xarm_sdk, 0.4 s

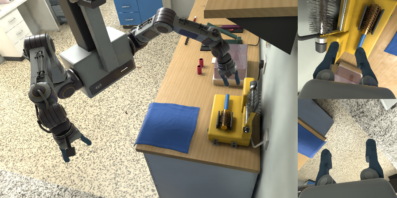R 376 -346 427, 0 0 -100, 0 -100 0, 72. L 505 369 289, 34 8 -94, -83 -45 -34, 34. Base. Camera 949 -380 1044, -62 39 -68, 66 73 -18
right.set_servo_cartesian([376.3, -346.3, 427.3, -180.0, 0.0, 0.0])
right.set_gripper_position(850)
left.set_servo_cartesian([505.1, 369.1, 289.0, -160.2, -4.7, -63.2])
left.set_gripper_position(406)
base.move(0.0, 0.0, 0.0)

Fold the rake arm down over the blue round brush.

right.set_servo_cartesian([376.2, -346.3, 427.4, -180.0, 0.0, 0.0])
left.set_servo_cartesian([584.8, 362.2, 332.2, -136.7, -9.6, -69.6])
base.move(-0.1, 0.2, 0.0)
